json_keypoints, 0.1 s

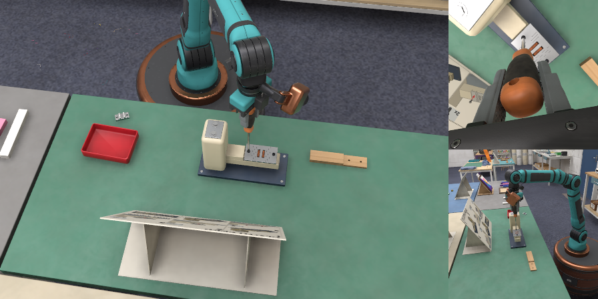R 723 288 242, 0 0 -100, -84 54 0, 33. Camera 1519 351 1295, -54 -9 -83, -14 99 -2
{"arm": {"points": [722.8, 288.1, 362.1, 745.3, 273.5, 242.2, 700.7, 302.0, 242.0]}}

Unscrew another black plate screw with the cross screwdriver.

{"arm": {"points": [723.1, 287.6, 360.7, 745.3, 288.0, 240.8, 701.6, 286.8, 240.7]}}
